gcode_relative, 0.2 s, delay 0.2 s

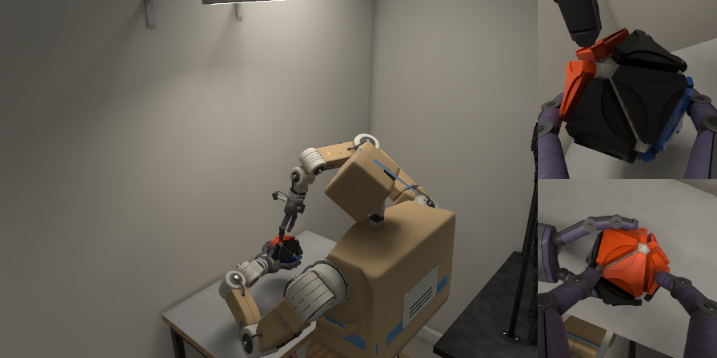R 449 -82 228, 23 17 -96, 33 -94 -9, 58, tips 0 -37 146, 0 37 147. L 445 -62 151, 21 -96 -19, -93 -13 -34, 115, tips 0 65 148, 0 -67 148. Base. Camera -529 935 1020, 67 -64 -38, -71 -70 -5

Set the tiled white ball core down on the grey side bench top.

T1 G91 G1 X-0.2 Y0.8 Z0.1 A0.0 B0.0 C0.0 S58.2
T2 G91 G1 X-0.2 Y0.7 Z0.1 A0.0 B0.0 C0.0 S100.4
